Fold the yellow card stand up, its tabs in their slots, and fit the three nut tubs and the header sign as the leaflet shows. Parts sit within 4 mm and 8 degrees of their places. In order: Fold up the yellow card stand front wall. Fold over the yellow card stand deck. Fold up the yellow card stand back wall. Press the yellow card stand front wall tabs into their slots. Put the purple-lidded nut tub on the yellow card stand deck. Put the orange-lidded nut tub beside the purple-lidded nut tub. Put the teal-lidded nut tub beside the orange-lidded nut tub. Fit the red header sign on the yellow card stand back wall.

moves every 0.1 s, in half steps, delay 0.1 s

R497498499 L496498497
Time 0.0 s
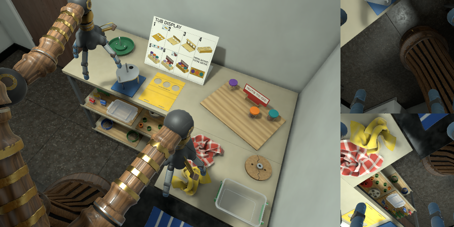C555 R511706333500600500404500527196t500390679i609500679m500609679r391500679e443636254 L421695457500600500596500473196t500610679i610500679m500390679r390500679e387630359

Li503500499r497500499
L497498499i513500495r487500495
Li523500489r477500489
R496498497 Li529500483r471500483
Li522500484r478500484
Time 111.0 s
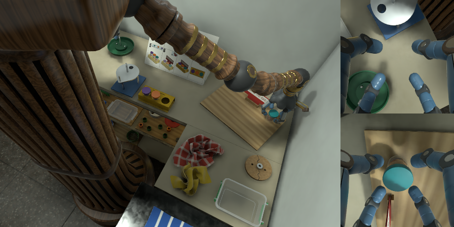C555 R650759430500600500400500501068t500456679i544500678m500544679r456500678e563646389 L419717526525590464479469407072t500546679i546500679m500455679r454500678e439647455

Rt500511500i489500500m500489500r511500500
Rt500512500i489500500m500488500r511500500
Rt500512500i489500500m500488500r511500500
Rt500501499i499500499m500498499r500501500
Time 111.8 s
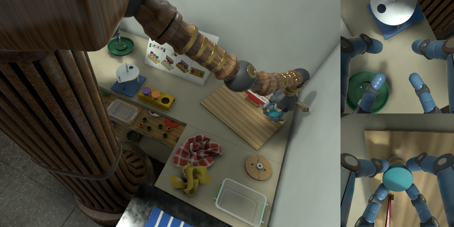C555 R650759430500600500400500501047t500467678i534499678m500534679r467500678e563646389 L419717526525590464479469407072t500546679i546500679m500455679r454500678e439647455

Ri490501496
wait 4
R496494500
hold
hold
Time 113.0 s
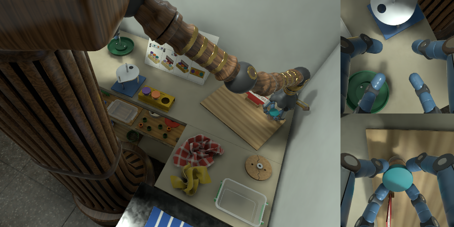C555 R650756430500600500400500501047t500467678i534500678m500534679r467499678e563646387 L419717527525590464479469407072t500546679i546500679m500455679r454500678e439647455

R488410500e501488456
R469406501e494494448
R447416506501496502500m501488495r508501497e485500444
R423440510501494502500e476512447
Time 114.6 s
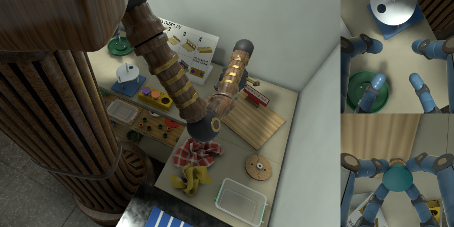C555 R576731442501600500401501486047t500467678i534500678m500534679r467500678e530663348 L419717526525590464479469407072t500546679i546500679m500455679r454500678e439647455

R392500516499492503500
R392500516499492503500e469520497
R394500515499494503500
R392500516499494503500
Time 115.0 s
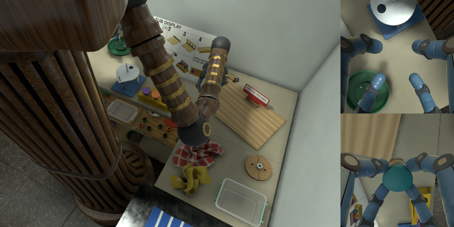C555 R553731446501600500402501480047t500467678i534500678m500534679r467500678e523666346 L419717526525590464479469407072t500546679i546500679m500455679r454500678e439647455

R394498515501492502500
R393498513501492502500
R393498513498494501500
R394498515498494501500
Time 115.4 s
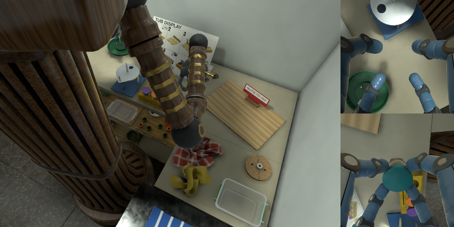C555 R533731449501600500403501476047t500467678i534500678m500534679r467500678e520667345 L419717526525590464479469407072t500546679i546500679m500455679r454500678e439647455

R395502516499492503500
R399512515499492503500i490500496m502488495r508500497
R406526511501494502500
R427546508501496502500
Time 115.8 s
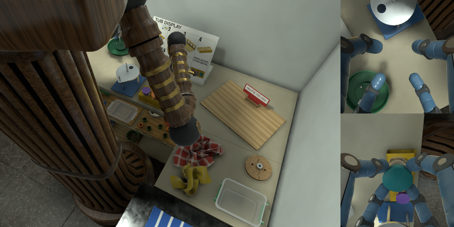C555 R510734453501600500404500470047t500467678i534499678m500533679r467500678e518671349 L419717526525590464479469407072t500546679i546500679m500455679r454500678e439647455

R451562506
R474558503
R490544499
R496522497500498500500
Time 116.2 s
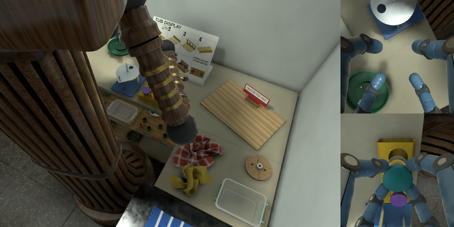C555 R501746454500600500405500469047t500467678i534499678m501533679r467500678e516673352 L419717526525590464479469407072t500546679i546500679m500455679r454500678e439647455

hold
hold
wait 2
R499500498
hold
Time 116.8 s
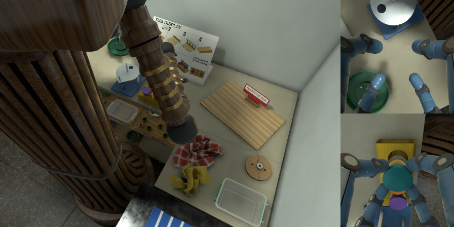C555 R501748454500600499405500468047t500467678i534499678m501533679r467500678e516673352 L419717526525590464479469407072t500546679i546500679m500455679r454500678e439647455

hold
hold
R499510494
R500522491
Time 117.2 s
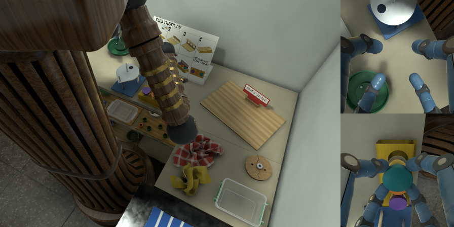C555 R501748454500600500405500468047t500467678i534499678m501533679r467500678e516673352 L419717526525590464479469407072t500546679i546500679m500455679r454500678e439647455

R499532494
R499534498i490502496m501488495
R499536498
R497532499
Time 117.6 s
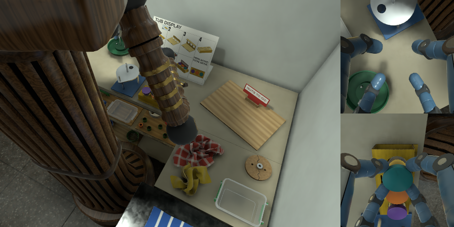C555 R502756453500600499405500468047t500467678i534499678m500534679r467500678e516673351 L419717526525590464479469407072t500546679i546500679m500455679r454500678e439647455

R497524499
R496516497
R496508497
hold
